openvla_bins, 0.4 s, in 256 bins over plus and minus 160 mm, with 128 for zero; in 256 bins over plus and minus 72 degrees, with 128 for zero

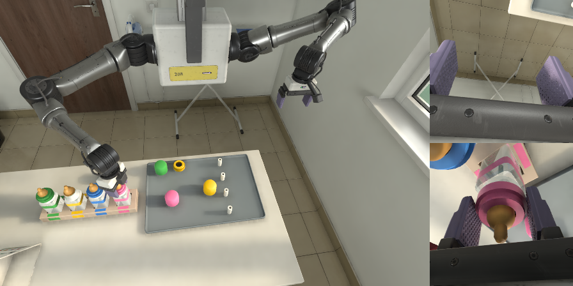R -360 162 898, -4 65 76, 24 -73 64, 54. L 293 -154 908, -5 65 76, -99 8 -14, 94. Base. Camera 940, 5 -65 -76

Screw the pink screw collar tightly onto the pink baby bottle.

128 128 128 127 127 128 179 128 128 128 128 128 128 255 128 128 128
